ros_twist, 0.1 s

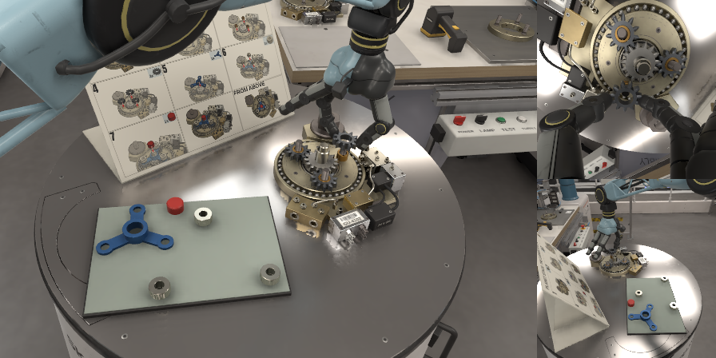R 747 574 85, 0 1 -100, -77 64 0, 38, tips 0 -34 175, 30 126 156, 0 28 177, -30 126 156. Base. Camera 508 -99 584, 10 73 -67, 99 -8 7

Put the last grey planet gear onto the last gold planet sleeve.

twist: {linear: {x: -0.002, y: 0.003, z: -0.014}, angular: {x: 0.00, y: 0.00, z: 0.02}}
gripper: {position: 0.023}
thumb: {thumb_x: 0.000, thumb_y: 0.000, thumb_z: 0.000}
index: {index_x: 0.000, index_y: 0.000, index_z: 0.000}
middle: {middle_x: 0.000, middle_y: 0.000, middle_z: 0.000}
ring: {ring_x: 0.000, ring_y: 0.000, ring_z: 0.000}
cmd_vel: {linear: {x: 0.000, y: 0.000}, angular: {z: 0.00}}
